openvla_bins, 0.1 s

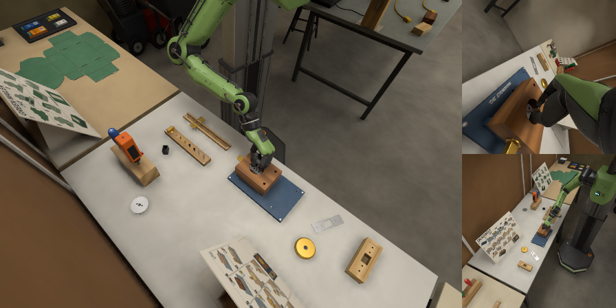R 94 42 823, -21 82 53, 78 47 -41, 5, tips 15 32 124, 16 61 126, 6 45 72, -10 40 65. Base. Camera 806, 1 -54 -84

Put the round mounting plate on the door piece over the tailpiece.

128 128 128 128 128 128 14 128 128 128 128 128 128 128 128 129 128 128 128 128 128 128
